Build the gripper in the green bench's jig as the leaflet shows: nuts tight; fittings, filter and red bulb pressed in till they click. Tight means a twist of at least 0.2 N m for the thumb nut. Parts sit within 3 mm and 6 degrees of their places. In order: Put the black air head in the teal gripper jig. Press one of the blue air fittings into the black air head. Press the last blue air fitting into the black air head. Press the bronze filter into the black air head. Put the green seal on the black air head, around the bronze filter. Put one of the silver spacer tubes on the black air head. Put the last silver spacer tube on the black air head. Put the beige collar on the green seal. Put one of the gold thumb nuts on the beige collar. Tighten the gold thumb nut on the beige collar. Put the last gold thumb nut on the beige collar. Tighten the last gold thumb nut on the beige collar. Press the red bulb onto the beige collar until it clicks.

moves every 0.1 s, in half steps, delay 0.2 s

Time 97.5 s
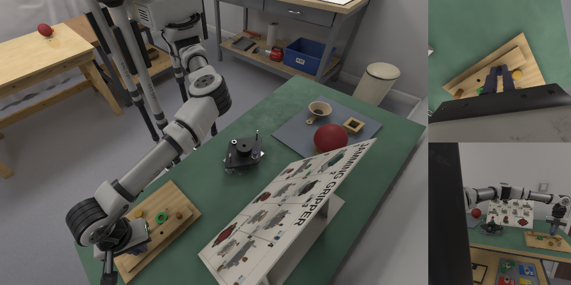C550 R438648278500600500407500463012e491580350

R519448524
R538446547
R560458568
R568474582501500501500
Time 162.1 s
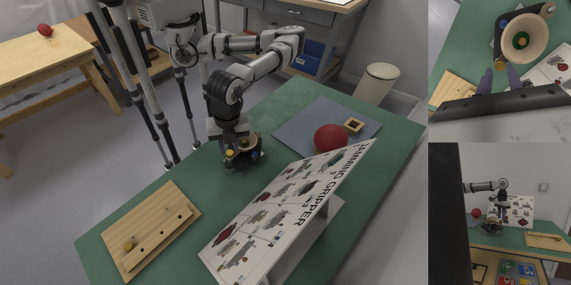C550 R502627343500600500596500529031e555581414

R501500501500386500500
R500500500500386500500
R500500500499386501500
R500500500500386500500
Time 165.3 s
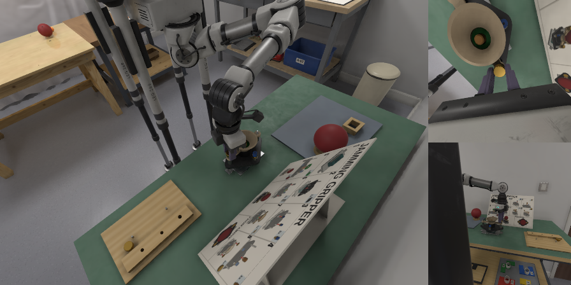C550 R502633343500600500533500406024e551562416

R500500500500614500500
R499500499500614500500
R499500499501614501500
R499500499501614501500
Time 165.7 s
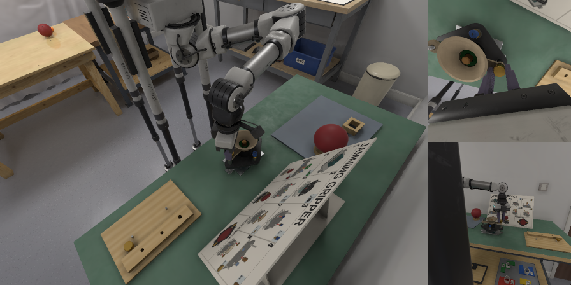C550 R502633343500600500454500411024e553569416

R500500500500614500500e504530496
R499500501500614500500
R499500499500614500500
R499500499501614499500
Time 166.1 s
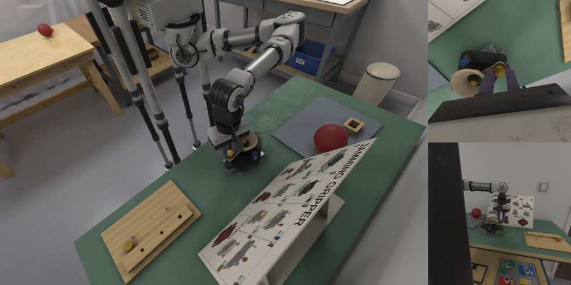C550 R502633343500600500403500474024e554575416

R499500499501616499500
R500500500501616501500e503526497
R500500500501614501500
R500500500500614500500
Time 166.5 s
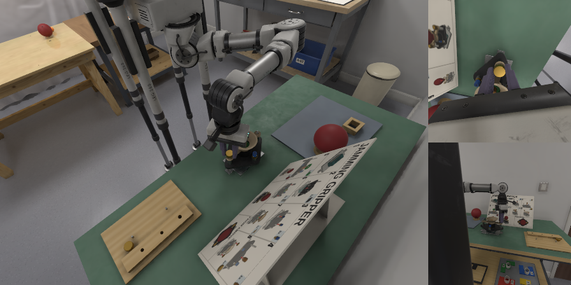C550 R502633343500600500416500555024e555579415

R499500499500614500500
R499500499500614500500
R499500499500614500500e500522494
R499500499500614500500
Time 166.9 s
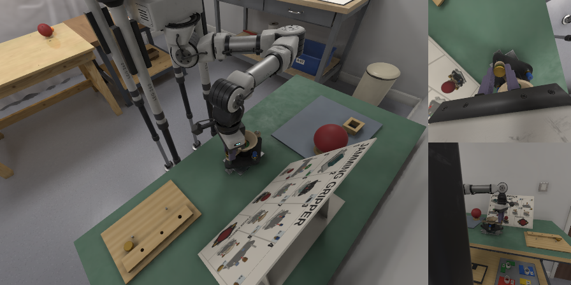C550 R502633343500600500483500599024e555583414

R499500499500614500500
R497502500500614500500
R497502500500614500500
R497502500500616500500
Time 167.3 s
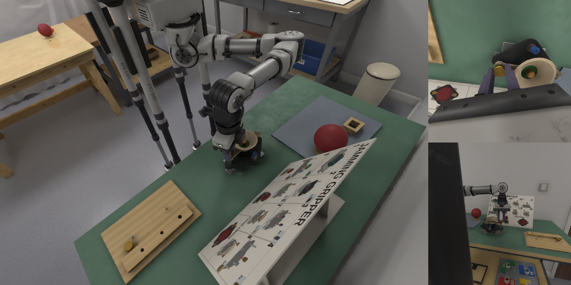C550 R502633343500600500561500579024e555586414

R499502499500616500500e502488504
R500502500500614500500
R500500500499606501514
R500500500500568500507
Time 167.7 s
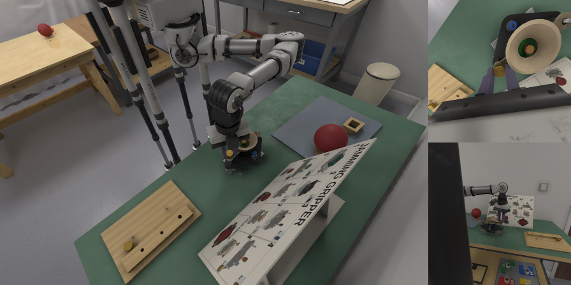C550 R502633343500600500600500507024e555586414

R499502499500526500500
hold
R500500500
hold
